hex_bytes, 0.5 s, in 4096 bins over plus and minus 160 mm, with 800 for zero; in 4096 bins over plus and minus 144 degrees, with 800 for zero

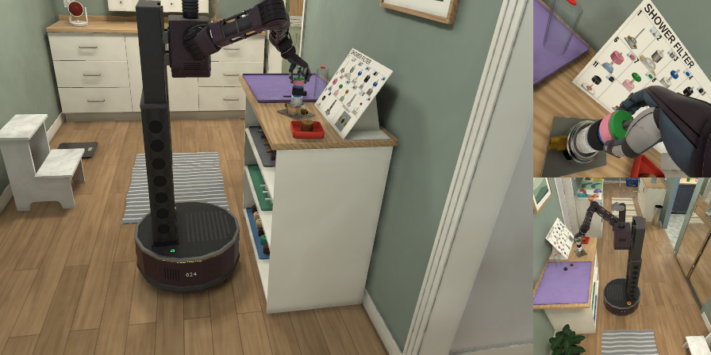R 157 455 1763, 1 100 -5, 99 -1 11, 41, tips 13 11 105, 20 64 105, 5 65 105, -9 36 47, -18 35 42. Base. Camera 1463, 2 46 89, 100 -5 0

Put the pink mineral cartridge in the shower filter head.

8018058148018017F5ADC7F676782C80084981480085281D800800800800800800800800800
